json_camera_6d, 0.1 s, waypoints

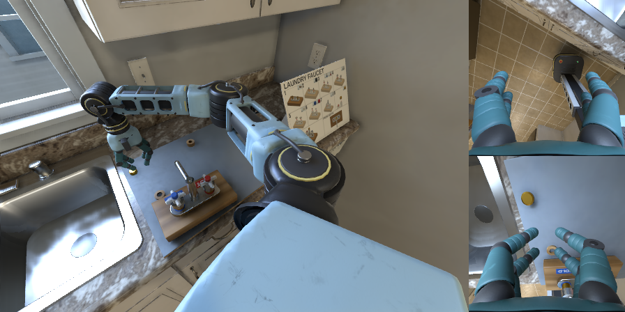R -316 17 596, 1 69 72, 86 -38 35, 24, tips 19 -20 131, 19 20 131, -19 20 131, -19 -20 131. L -411 326 12, 0 68 73, 46 -65 61, 112, tips 19 66 131, 19 -66 131, -19 -66 131, -19 66 131. Base. Head -63 47. Camera 561, 0 -68 -73
{"right": {"position": [-0.316, 0.017, 0.596], "rotation": [-0.515, -0.614, 0.597, 0.857, -0.378, 0.350], "gripper": 0.024, "thumb": [0.019, -0.020, 0.131], "index": [0.019, 0.020, 0.131], "middle": [-0.019, 0.020, 0.131], "ring": [-0.019, -0.020, 0.131]}, "left": {"position": [-0.411, 0.326, 0.012], "rotation": [-0.890, -0.335, 0.309, 0.455, -0.652, 0.607], "gripper": 0.112, "thumb": [0.019, 0.066, 0.131], "index": [0.019, -0.066, 0.131], "middle": [-0.019, -0.066, 0.131], "ring": [-0.019, 0.066, 0.131]}, "base": [0.000, 0.000, 0.000], "head": [-1.099, 0.821]}

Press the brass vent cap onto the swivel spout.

{"right": {"position": [-0.376, 0.022, 0.645], "rotation": [-0.558, -0.600, 0.574, 0.830, -0.397, 0.391], "gripper": 0.025, "thumb": [0.019, -0.020, 0.131], "index": [0.019, 0.021, 0.131], "middle": [-0.019, 0.020, 0.131], "ring": [-0.019, -0.021, 0.131]}, "left": {"position": [-0.411, 0.326, 0.012], "rotation": [-0.890, -0.334, 0.310, 0.455, -0.652, 0.606], "gripper": 0.112, "thumb": [0.019, 0.066, 0.131], "index": [0.019, -0.066, 0.131], "middle": [-0.019, -0.066, 0.131], "ring": [-0.019, 0.066, 0.131]}, "base": [0.000, 0.000, 0.000], "head": [-1.087, 0.820]}
